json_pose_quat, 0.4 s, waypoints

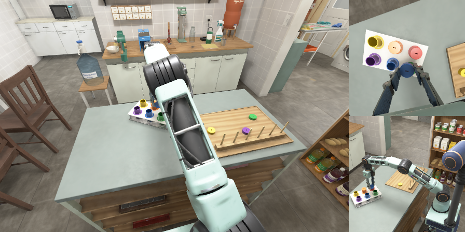R 674 49 146, -1 -1 -100, -6 -100 1, 43. Base. Camera 1 116 644, 72 -17 -67, -23 -97 0
{"arm": {"position": [0.674, 0.049, 0.146], "rotation": [0.006, 0.999, -0.032, -0.006], "gripper": 0.043}, "base": [0.000, 0.000, 0.000]}

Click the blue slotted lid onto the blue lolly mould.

{"arm": {"position": [0.687, 0.109, 0.141], "rotation": [0.006, 0.995, -0.098, -0.002], "gripper": 0.028}}
